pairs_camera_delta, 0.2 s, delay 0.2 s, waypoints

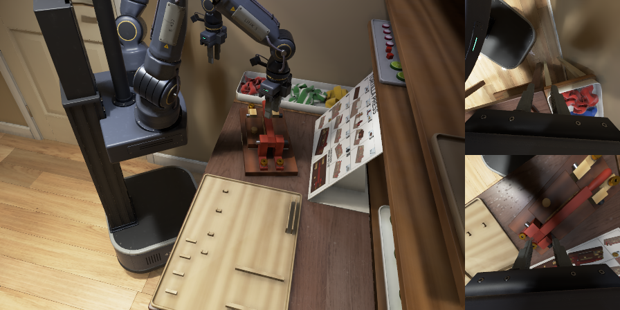R 127 -141 1065, -4 72 70, 60 -54 59, 36. L -75 -393 1346, -3 71 70, 59 -56 58, 30. Base. Camera 1601, 3 -71 -70

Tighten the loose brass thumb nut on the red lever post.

R: position x=+0 y=+1 z=+0 | L: position x=-50 y=-33 z=+32 rotation rx=+1.3 ry=-29.8 rz=-29.2 | base forward=+0 left=+0 turn_left=+0.0
